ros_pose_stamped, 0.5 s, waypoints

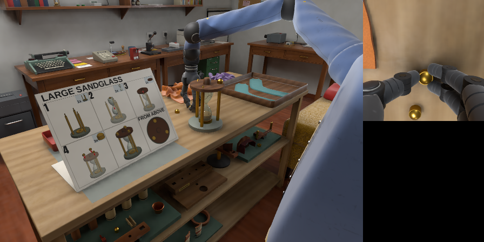R 802 -269 23, 0 0 -100, -100 9 0, 12, tips 0 -17 176, 15 16 178, -15 18 178. Base. Camera 24 578 493, 63 -64 -44, -71 -70 -1
pose: {position: {x: 0.8018, y: -0.2686, z: 0.0232}, orientation: {x: -0.675, y: 0.738, z: 0.001, w: 0.001}}
gripper: {position: 0.0117}
thumb: {thumb_x: 0.0000, thumb_y: -0.0174, thumb_z: 0.1758}
index: {index_x: 0.0152, index_y: 0.0161, index_z: 0.1781}
middle: {middle_x: -0.0152, middle_y: 0.0175, middle_z: 0.1778}
base: {forward: 0.0000, left: 0.0000, turn_left: 0.000}

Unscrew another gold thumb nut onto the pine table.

pose: {position: {x: 0.8018, y: -0.2686, z: 0.0233}, orientation: {x: -0.675, y: 0.738, z: 0.001, w: 0.001}}
gripper: {position: 0.0215}
thumb: {thumb_x: 0.0000, thumb_y: -0.0231, thumb_z: 0.1760}
index: {index_x: 0.0152, index_y: 0.0215, index_z: 0.1783}
middle: {middle_x: -0.0152, middle_y: 0.0230, middle_z: 0.1779}
base: {forward: 0.0000, left: 0.0001, turn_left: 0.000}
